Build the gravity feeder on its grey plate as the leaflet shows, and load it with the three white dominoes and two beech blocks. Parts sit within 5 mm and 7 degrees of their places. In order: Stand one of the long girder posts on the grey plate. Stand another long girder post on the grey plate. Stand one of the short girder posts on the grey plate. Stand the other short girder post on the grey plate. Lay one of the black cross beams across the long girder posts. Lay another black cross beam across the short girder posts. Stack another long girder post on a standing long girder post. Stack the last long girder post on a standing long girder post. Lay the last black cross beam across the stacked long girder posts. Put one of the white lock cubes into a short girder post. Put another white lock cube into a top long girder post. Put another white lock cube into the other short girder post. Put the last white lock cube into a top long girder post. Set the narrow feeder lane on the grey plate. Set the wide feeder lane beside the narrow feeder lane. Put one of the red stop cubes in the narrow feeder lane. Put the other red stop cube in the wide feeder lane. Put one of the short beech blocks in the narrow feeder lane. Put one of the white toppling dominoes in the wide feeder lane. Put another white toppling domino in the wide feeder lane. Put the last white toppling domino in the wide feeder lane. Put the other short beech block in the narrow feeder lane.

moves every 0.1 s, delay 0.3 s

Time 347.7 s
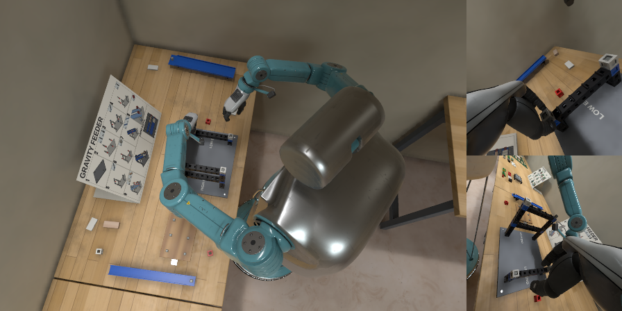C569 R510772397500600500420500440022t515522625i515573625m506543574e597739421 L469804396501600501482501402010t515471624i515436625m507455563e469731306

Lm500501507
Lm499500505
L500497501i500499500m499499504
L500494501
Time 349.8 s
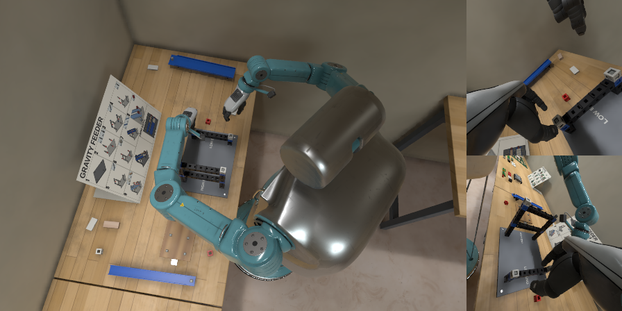C569 R510772397500600500420500440022t515522625i515573625m506543574e597738421 L469792394499600501484501401022t515478624i515427625m506456574e463725302

L497458480499499500500e484476479
L494462477499496499500
L490467472499493499500
L487471468499491499500
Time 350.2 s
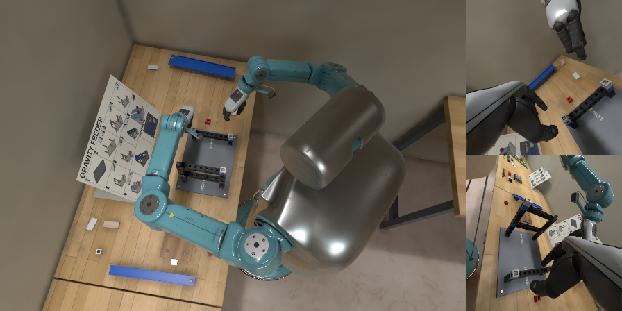C569 R510772397500600500420500440022t515522625i515573625m506543574e597739420 L468774387499600501484501401022t515478624i515427625m506456574e455717294

L485472466500490500500
L485473466500489500500
L485475466500488499500
L484478464499488499500e497485465
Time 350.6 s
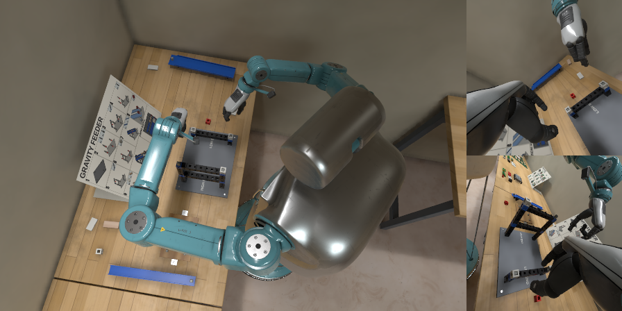C569 R510772397500600500420500440022t515522625i515573625m506543574e597739421 L463761375499600501495501400022t515478624i515427625m506456574e449709282

L483484463499487500500
L483493462499485500500
L484499461500484500500
L484500459500484499500
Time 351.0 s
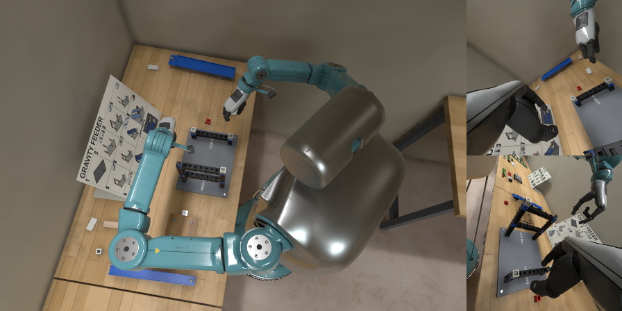C569 R510772397500600500420500440022t515522625i515573625m506543574e597739421 L456751361500600501512501401022t515478624i515427625m506456574e447704267

L484499458499484499500
L483499459499484500500
L482500460500484500500
L480500460500484500500
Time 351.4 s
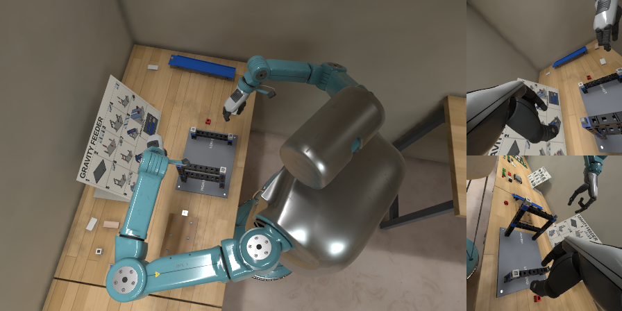C569 R510772397500600500420500440022t515522625i515573625m506543574e597739421 L448749344500600501535501406022t515478624i515427625m506456574e448702250

L478504461499484500500
L475513463499484500500
L473519464500484500500
L471522464500484500500
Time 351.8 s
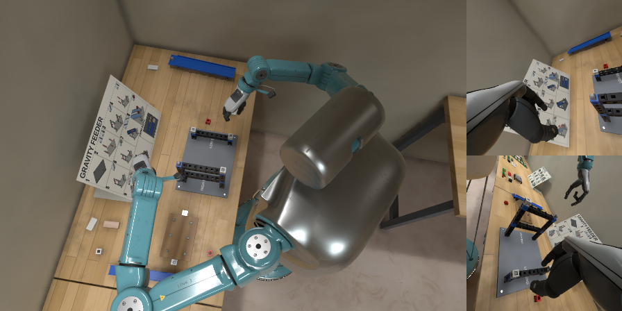C569 R510772397500600500420500440022t515522625i515573625m506543574e597739421 L439749327500600501556501417022t515478624i515427625m506456574e453700235

L471522464500483500500
L471522464500483500500
L471521464500484500500
L471521466499484500500
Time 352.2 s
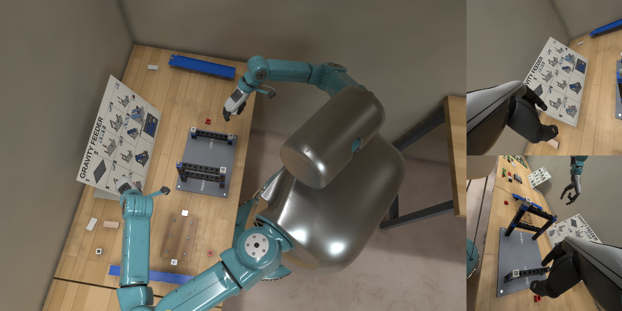C569 R510772397500600500420500440022t515522625i515573625m506543574e597739421 L427757313500600500574500432022t515478624i515427625m506456574e458700225

L471521467499484500500
L471520466500484500500
L472520465500484500500e502499498
L473522465500484501500
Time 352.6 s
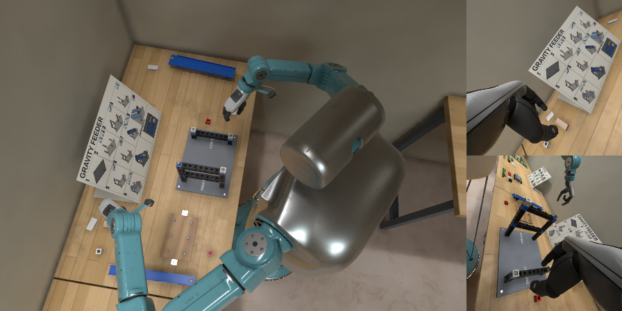C569 R510772397500600500420500440022t515522625i515573625m506543574e597739421 L415766299500600500588500452022t515478624i515427625m506456574e462701220

L475525472500486501500
L480532482500490500500
L483535488499493500500
L483535489499493501500
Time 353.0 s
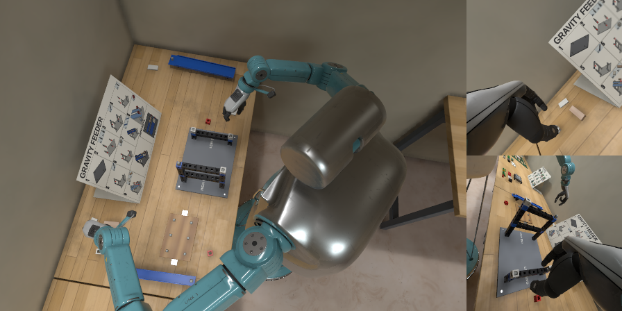C569 R510772397500600500420500440022t515522625i515573625m506543574e597738420 L403775284500600500596500473022t515478624i515427625m506456574e463701219

L483534489500493501500e491514516
L483535490500493500500
L481534491500494500500
L481536491500494501500
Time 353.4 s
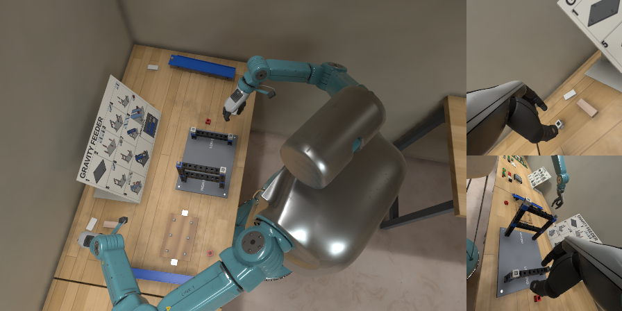C569 R510772397500600500420500440022t515522625i515573625m506543574e597738420 L395790279500600500599500485022t515478624i515427625m506456574e460706224

L483532492500494501500
L487524494500495501500
L491514497500497501500
L496506499
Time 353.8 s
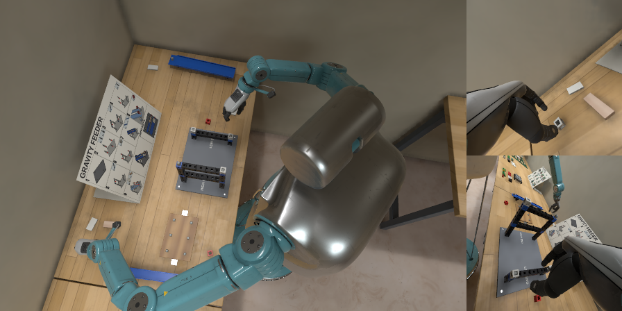C569 R510772397500600500420500440022t515522625i515573625m506543574e597738421 L387804276501600500600499494022t515478624i515427625m506456574e457714233

hold
L500500500
hold
hold
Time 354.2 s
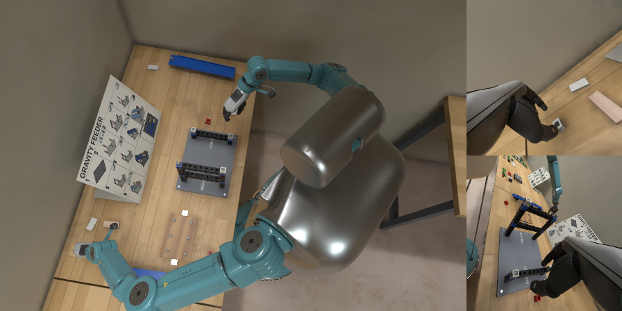C569 R510772397500600500420500440022t515522625i515573625m506543574e597738421 L384810275500600500600500497022t515478624i515427625m506456574e456719239

L500502500
L501505499
L501509499t500496500i500504500
L501511498500501499500t500500501i500501500
L501512498t500497500i500503500
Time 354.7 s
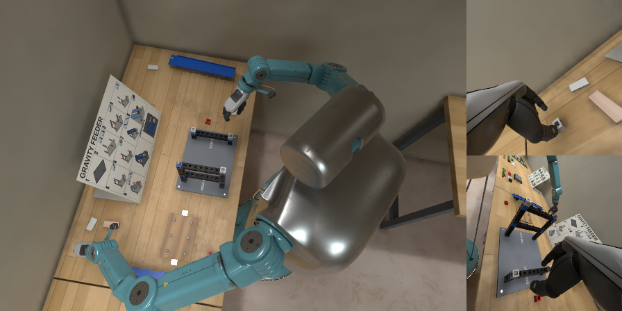C569 R510772397500600500420500440022t515522625i515573625m506543574e597738420 L384810275500600500600500497022t515478624i515427625m506456574e456719239

L502512498499501500500t500501500i499500500
L502512499
L501512500500501500500t500501500
L501510500
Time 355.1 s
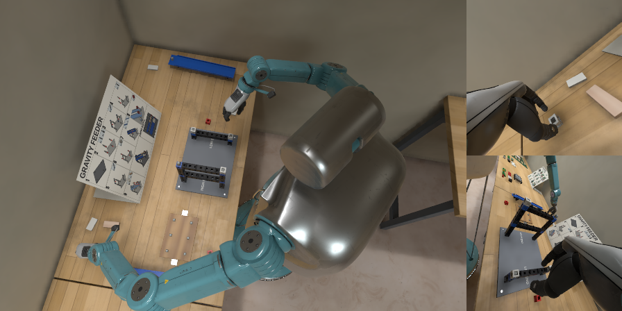C569 R510772397500600500420500440022t515522625i515573625m506543574e597738420 L384815274501600500600499496019t515476624i516429625m506456574e456722241

L500507500t500499500i500501500
L499504500t500495499i501505499m500500499
Lt500499500i500501500m500500501
hold
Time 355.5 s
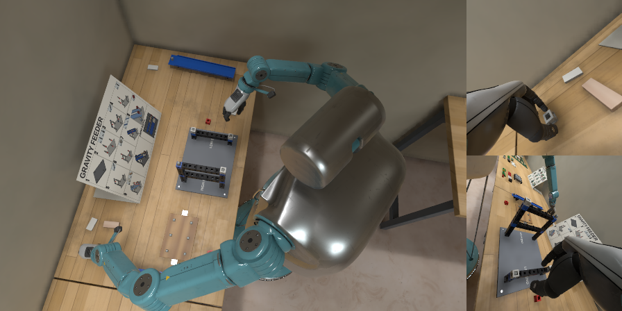C569 R510772397500600500420500440022t515522625i515573625m506543574e597739420 L385819273501600500600499495020t515477624i515429625m506456574e457725243

hold
Lt500496500i500504500
Li500505500
Lt500496500i500505500
Lt500496500i500505500
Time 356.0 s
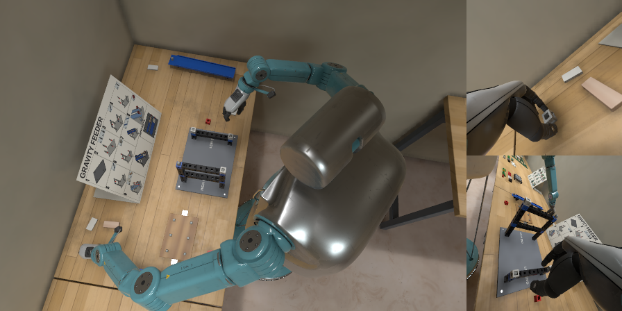C569 R510772397500600500420500440022t515522625i515573625m506543574e597738420 L385820274501600500600499495017t515476624i515430625m506457574e457725244

Lt500496500i500505500
Li500505500
Lt499500500i500502500
Lt500496499i501505498m500500498
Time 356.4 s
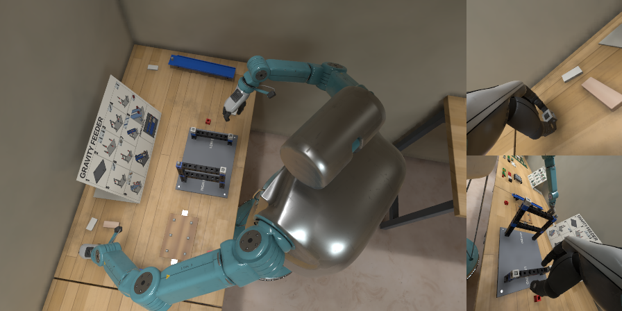C569 R510772397500600500420500440022t515522625i515573625m506543574e597738420 L385820274501600500600499495009t515470624i515436626m506456575e457725244

Lt500492498i501508497m500500497
Lt501492498i501507498m500500497
Lt501491497i501507498m500500497
Lt501491498m500500497
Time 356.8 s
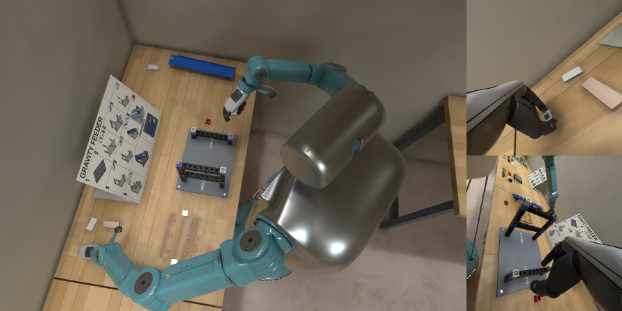C569 R510772397500600500420500440022t515522625i515573625m506543574e597738420 L385820274501600500600499495008t515470624i516438625m506456574e457725244

Lt501492498m500500497
Lm500500497
hold
Lm500500497
L500498500e498496499
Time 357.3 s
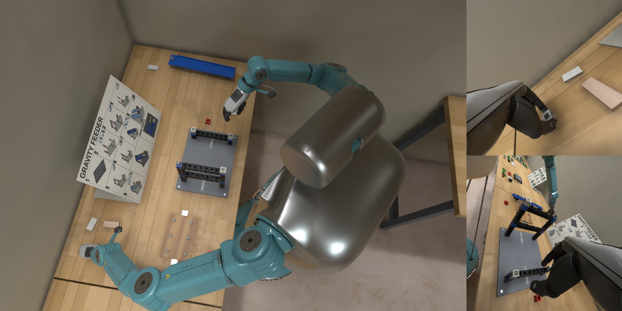C569 R510772397500600500420500440022t515522625i515573625m506543574e597738420 L385820274501600500600499495007t515469624i516438625m506456569e457725244

L500496500m500500497
L500493500
L500492500m500499498
L500491500
L500491500
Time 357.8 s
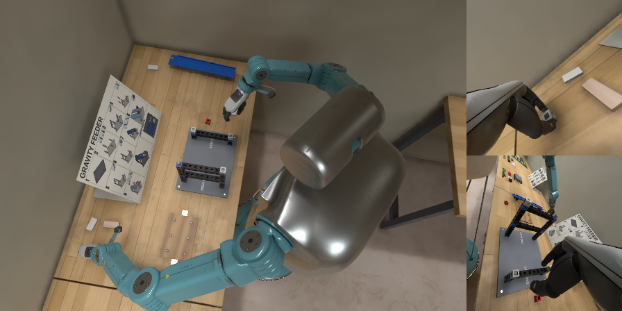C569 R510772397500600500420500440022t515522625i515573625m506543574e597739421 L385819274501600500600499495007t515469624i516438625m506456565e456724243

L501492500
L501494500
hold
L501499500
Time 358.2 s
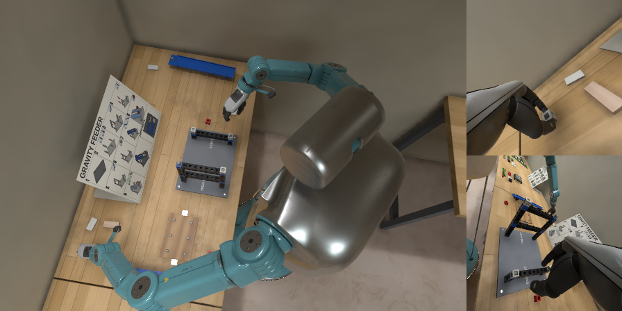C569 R510772397500600500420500440022t515522625i515573625m506543574e597739421 L385816274500600500600500495007t515469624i516438625m506455563e456722241

hold
L500500500
hold
L501497501500501500500
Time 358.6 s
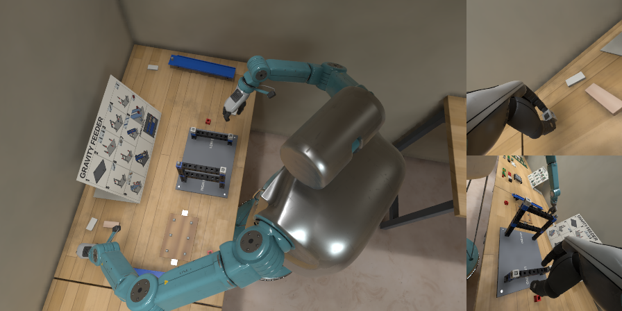C569 R510772397500600500420500440022t515522625i515573625m506543574e597739421 L385814274501600500600499495007t515469624i516438625m506455563e456721240

L504491502500503500500
L507484503500506500500
L511476504500509500500
L513472504500510500500
L515471504500510500500
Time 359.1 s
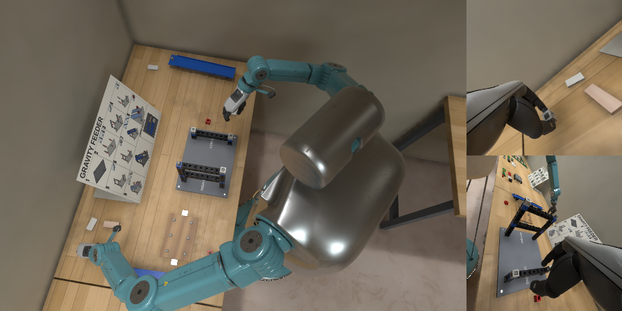C569 R510772397500600500420500440022t515522625i515573625m506543574e597739421 L386812274501600500600499493007t515469624i516438625m506455563e456720238

L516472506500511500500
L516473508500511500500
L517475513500512499500
L520477519500514499500
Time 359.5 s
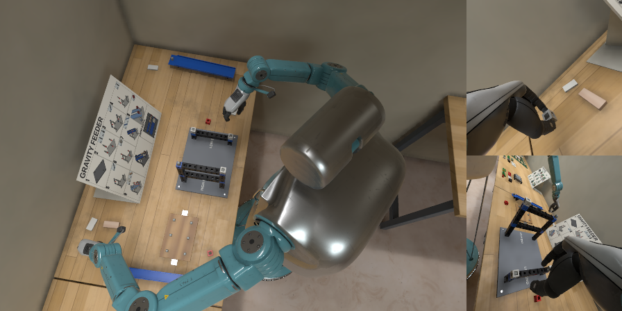C569 R510772397500600500420500440022t515522625i515573625m506543574e597739421 L391802275500600500598500480007t515469624i516438625m506455563e458712229

L522479522500515499500
L522480522501514500500
L522480522501514500500
L522480521500514499500
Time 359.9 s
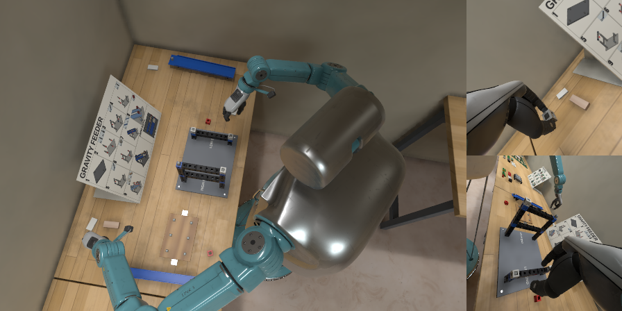C569 R510772397500600500420500440022t515522625i515573625m506543574e597739421 L398791280500600499593500463007t515469624i516438625m506455563e461706223

L522480521500515499500
L523480521500515500500
L524480521500514500500
L524479521500514499500
